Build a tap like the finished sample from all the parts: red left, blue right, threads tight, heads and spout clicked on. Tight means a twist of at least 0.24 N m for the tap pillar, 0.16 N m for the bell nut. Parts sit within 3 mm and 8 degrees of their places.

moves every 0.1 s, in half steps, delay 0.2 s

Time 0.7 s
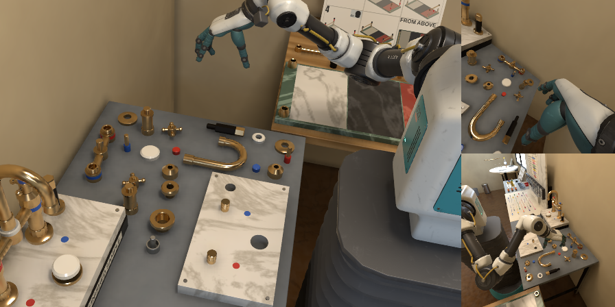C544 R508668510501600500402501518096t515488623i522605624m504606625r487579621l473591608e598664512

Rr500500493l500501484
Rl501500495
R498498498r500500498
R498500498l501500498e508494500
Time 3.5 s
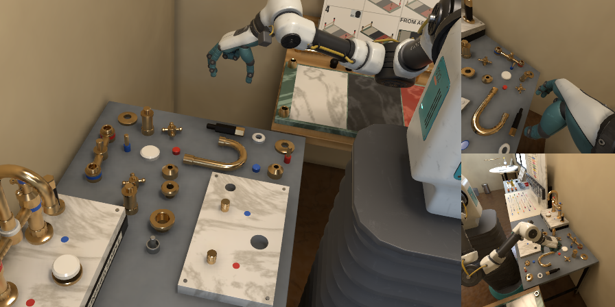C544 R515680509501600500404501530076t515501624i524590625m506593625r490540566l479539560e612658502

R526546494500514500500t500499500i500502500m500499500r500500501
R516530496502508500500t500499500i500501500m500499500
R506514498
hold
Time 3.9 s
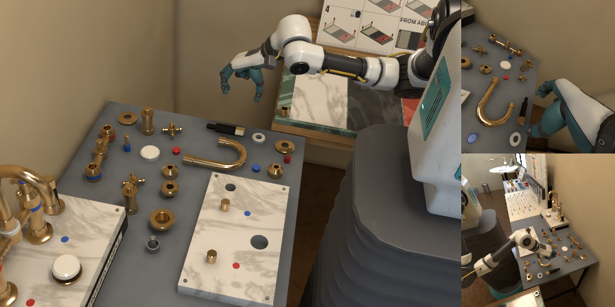C544 R522692509500600500408500540071t515505624i524590625m506591625r490540566l479539560e622661496

hold
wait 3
R498496496
R496496494
hold
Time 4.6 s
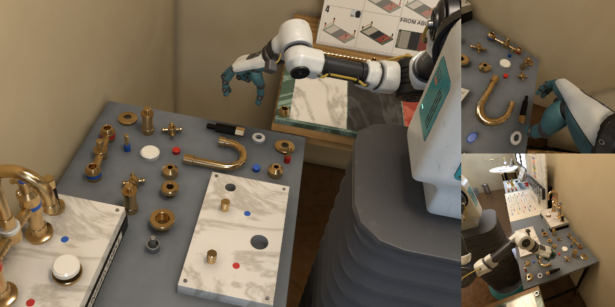C544 R522693509500600501409500541073t515503624i524591625m506591625r490540566l479539560e623662495

R498496496
hold
hold
R506502498500502500500
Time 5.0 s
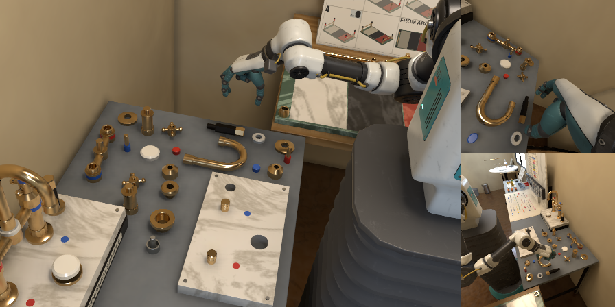C544 R522693508500600501409500541073t515503624i524591625m506591625r490540566l479539560e623663494

R514508500500504500500
R528520498500508500500
R542530496500512500500
R556538494500516500500
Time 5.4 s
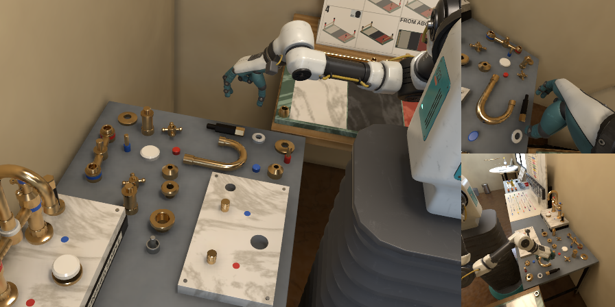C544 R524694509500600501409500543073t515503624i524591625m506591625r490540566l479539560e624662495

R562540494500518500500
R566542494500518500500
R568546492500518500500
R568548492500518500500
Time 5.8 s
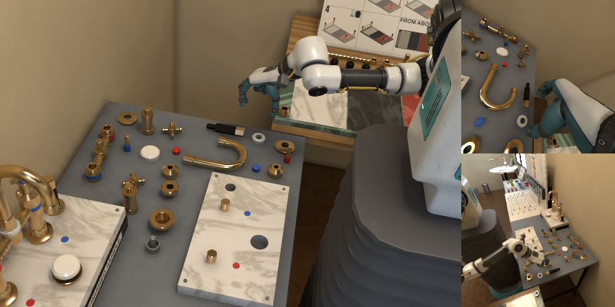C544 R535702508500600500415500552073t515503624i524591625m506591625r490540566l479539560e635659494

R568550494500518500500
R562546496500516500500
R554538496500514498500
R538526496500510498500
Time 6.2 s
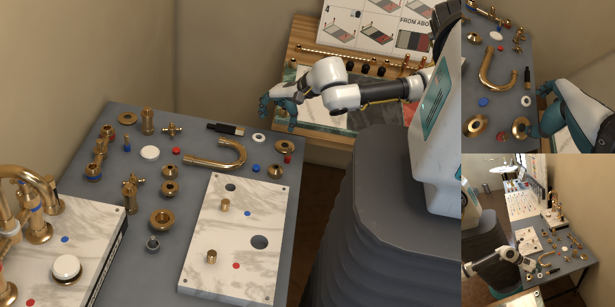C544 R547711507500600500421500561073t515503624i524591625m506591625r490540566l479539560e648655491

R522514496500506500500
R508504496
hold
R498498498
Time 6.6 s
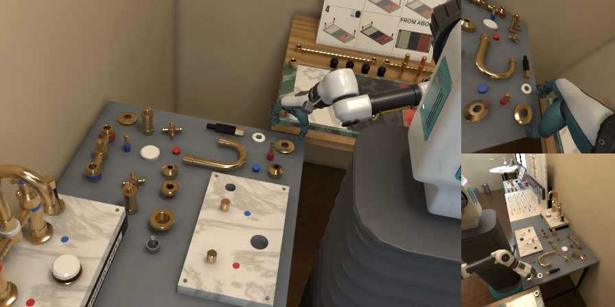C544 R556717507500600500426500567073t515503624i524591625m506591625r490540566l479539560e654653487

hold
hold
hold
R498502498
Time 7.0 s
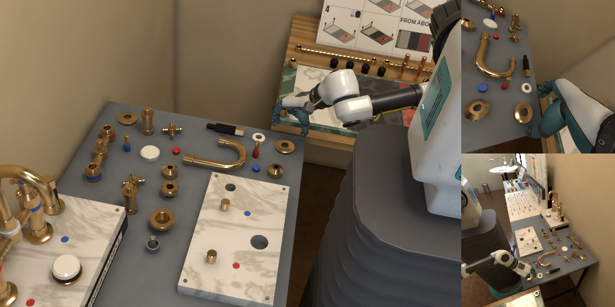C544 R557717506500600500426500567073t515503624i524591625m506591625r490540566l479539560e654653487

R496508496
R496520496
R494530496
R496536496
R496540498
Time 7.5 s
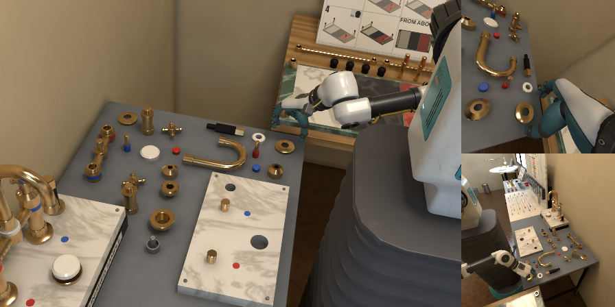C544 R556719506500600500426500567073t515503624i524591625m506591625r490540566l479539560e654655485

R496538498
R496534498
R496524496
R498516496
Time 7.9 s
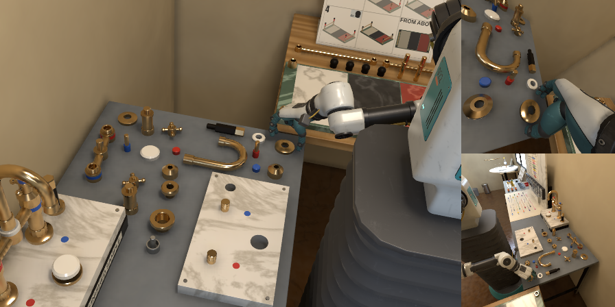C544 R556727506500600500426500567073t515503624i524591625m506591625r490540566l479539560e652661477

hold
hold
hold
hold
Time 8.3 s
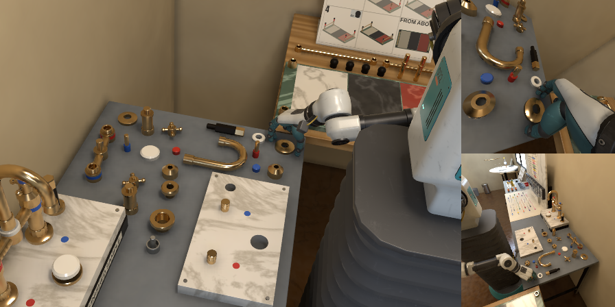C544 R556731506500600500426500567073t515503624i524591625m506591625r490540566l479539560e651664474

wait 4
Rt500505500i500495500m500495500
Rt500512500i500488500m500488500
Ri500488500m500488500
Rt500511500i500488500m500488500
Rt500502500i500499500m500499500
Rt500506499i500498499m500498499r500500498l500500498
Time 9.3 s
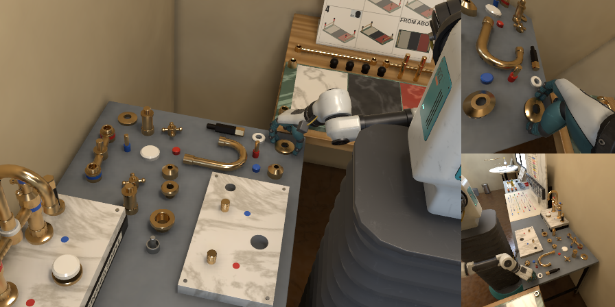C544 R556731506500600500426500567054t515512624i524581625m506581625r490540566l479539560e651664474

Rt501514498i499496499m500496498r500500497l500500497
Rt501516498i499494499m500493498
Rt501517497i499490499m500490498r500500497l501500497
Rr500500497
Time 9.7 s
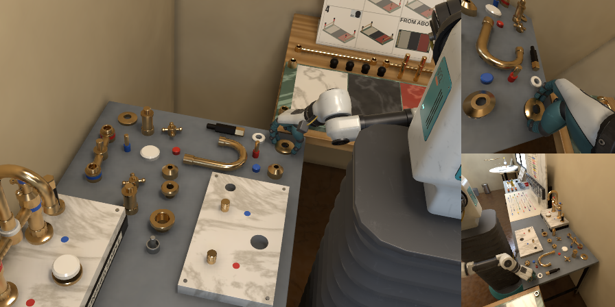C544 R556731506500600500426500567049t515515624i524578625m506579625r490540565l479539558e651664474

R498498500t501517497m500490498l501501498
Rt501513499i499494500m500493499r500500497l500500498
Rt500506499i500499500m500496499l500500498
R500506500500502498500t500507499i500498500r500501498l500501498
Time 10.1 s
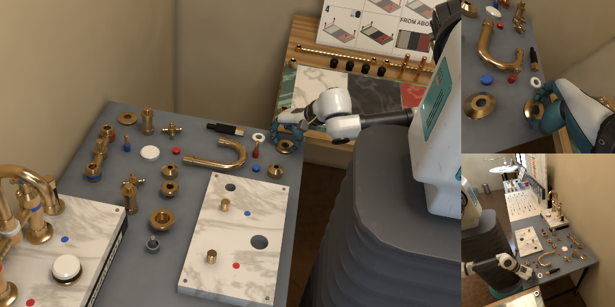C544 R556730506499600500426499567038t515521623i523573625m506576625r490540561l479539555e651663474

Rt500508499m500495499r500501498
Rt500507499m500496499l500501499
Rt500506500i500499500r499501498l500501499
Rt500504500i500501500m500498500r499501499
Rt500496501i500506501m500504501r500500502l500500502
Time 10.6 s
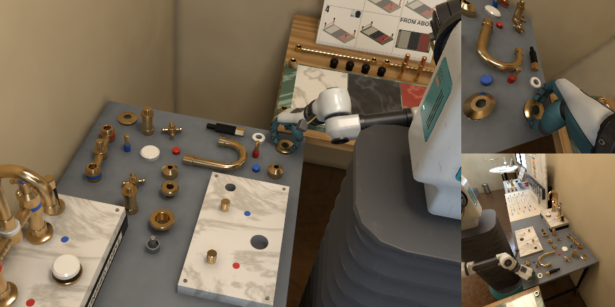C544 R556730506500600500426500567038t515521624i524572625m506575625r490541558l479541552e651664474

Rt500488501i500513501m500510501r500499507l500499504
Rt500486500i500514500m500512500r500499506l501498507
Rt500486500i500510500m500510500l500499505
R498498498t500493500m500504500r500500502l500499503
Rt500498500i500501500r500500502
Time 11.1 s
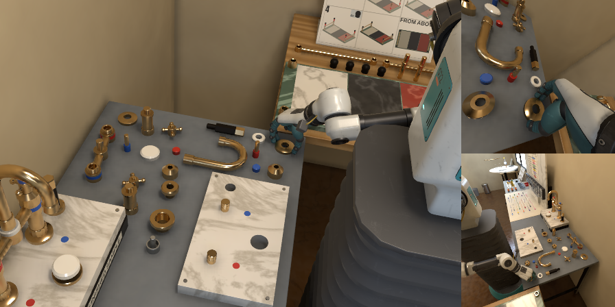C544 R556731506500600500426500567053t515514625i524581626m507582626r490540562l478540555e651664474

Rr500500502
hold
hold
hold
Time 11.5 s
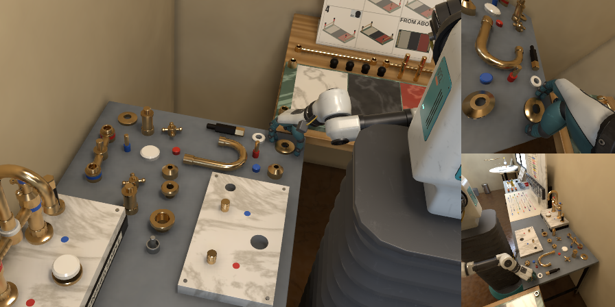C544 R556731506500600500426500568067t515505624i524588625m507588625r490540566l478539559e651664474

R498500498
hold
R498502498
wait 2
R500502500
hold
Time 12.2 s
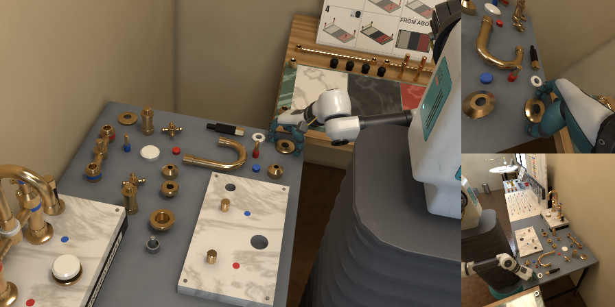C544 R556731506500600500426500567067t515505624i524588625m506588625r490540566l478539559e651664473

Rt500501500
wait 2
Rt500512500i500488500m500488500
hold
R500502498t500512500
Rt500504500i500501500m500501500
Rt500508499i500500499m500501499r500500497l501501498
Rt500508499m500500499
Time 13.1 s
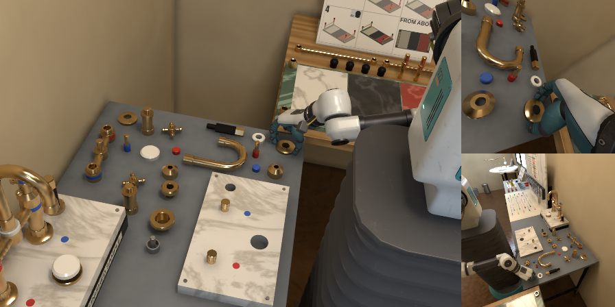C544 R556731506500600500426500567051t515511625i524577626m506577625r490540566l478539559e651664474

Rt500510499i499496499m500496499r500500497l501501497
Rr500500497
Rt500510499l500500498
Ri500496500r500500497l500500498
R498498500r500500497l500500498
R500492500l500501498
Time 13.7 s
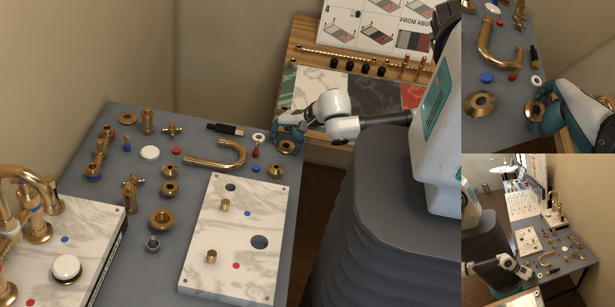C544 R556732506500600500426501567049t515513624i523577625m506578625r490540561l479540556e651664474

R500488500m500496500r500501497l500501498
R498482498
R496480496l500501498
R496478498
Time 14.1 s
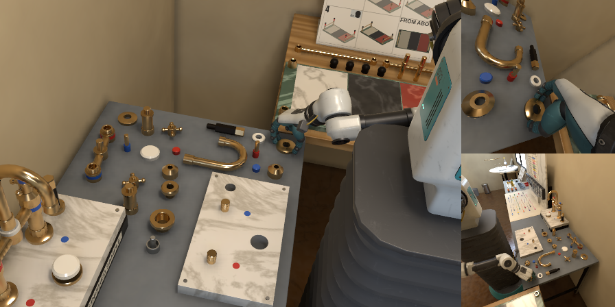C544 R556731506500600500426500568049t515514624i524577625m506578625r490540558l478541553e651663474

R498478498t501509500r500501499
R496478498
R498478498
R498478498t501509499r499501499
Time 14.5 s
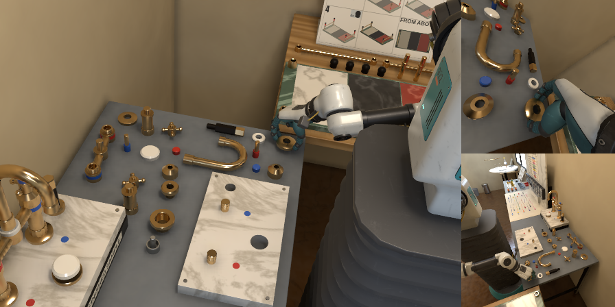C544 R556727506500600500426500567048t515514624i524577625m506578625r490541557l478542551e652662477

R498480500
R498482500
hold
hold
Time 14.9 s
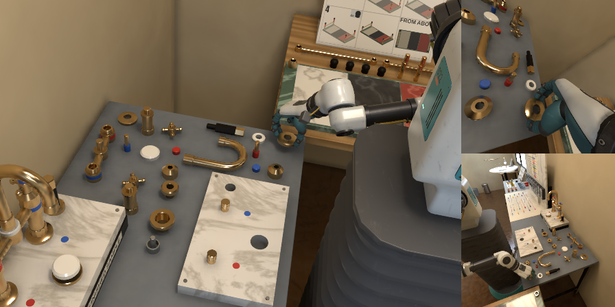C544 R556724506500600500426500568048t515515625i524577625m506578625r490542556l478542551e653659480

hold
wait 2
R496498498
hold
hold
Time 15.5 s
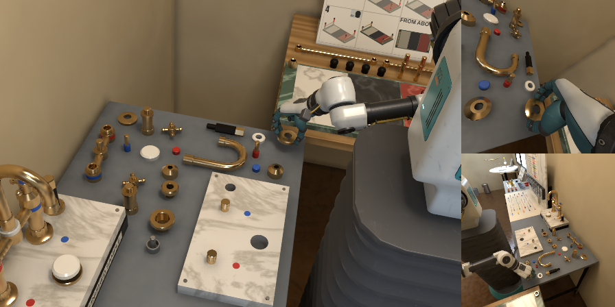C544 R556722506500600500426500568048t515515625i524578625m506578625r489543556l478542551e653658481

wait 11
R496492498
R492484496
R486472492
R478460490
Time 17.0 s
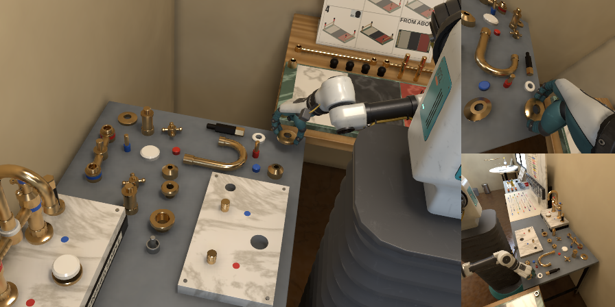C544 R556722506500600500426500568048t515515625i524578625m506578625r489543556l478542551e653659481

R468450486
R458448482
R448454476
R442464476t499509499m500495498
